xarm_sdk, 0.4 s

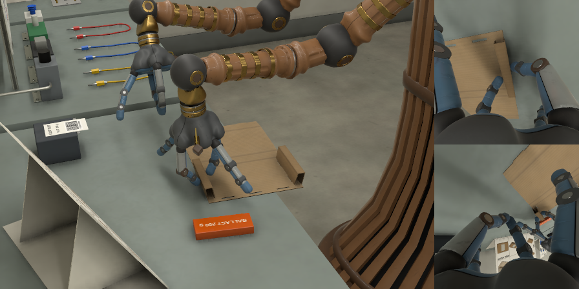R 750 -168 95, 2 51 -86, 2 86 51, 0, tips 0 -4 177, 116 0 177, 0 9 180, -115 0 177. L 720 118 35, -8 -6 -99, 86 50 -10, 30, tips 0 25 179, 144 0 159, 0 -25 179, -144 0 159. Base. Camera 1084 1423 847, -26 -84 -47, -95 32 -4
right.set_servo_cartesian([749.7, -167.8, 95.4, 149.1, 0.0, 178.3])
right.set_gripper_position(0)
right.move_thumb(0.0, -3.7, 177.1)
right.move_index(116.1, -0.1, 176.9)
right.move_middle(0.3, 8.9, 179.9)
right.move_ring(-115.4, 0.0, 176.8)
left.set_servo_cartesian([719.7, 117.6, 34.5, -174.2, 0.3, 120.2])
left.set_gripper_position(131)
left.move_thumb(0.0, 24.7, 178.8)
left.move_index(144.3, 0.0, 159.2)
left.move_middle(-0.3, -24.9, 179.2)
left.move_ring(-144.5, 0.0, 159.0)
base.move(0.0, 0.0, 0.0)

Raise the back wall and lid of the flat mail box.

right.set_servo_cartesian([787.8, -187.8, 111.1, 145.6, -0.1, 178.5])
right.set_gripper_position(3)
right.move_thumb(0.0, 15.4, 163.9)
right.move_index(115.7, -0.1, 177.0)
right.move_middle(0.2, -25.3, 154.4)
right.move_ring(-116.1, 0.0, 176.9)
left.set_servo_cartesian([718.7, 117.0, 32.2, -180.1, 0.0, 119.0])
left.set_gripper_position(130)
left.move_thumb(0.0, 24.2, 178.7)
left.move_index(146.1, 0.0, 157.4)
left.move_middle(-0.2, -24.6, 179.0)
left.move_ring(-146.7, 0.0, 156.8)
base.move(-0.1, 0.0, 0.0)
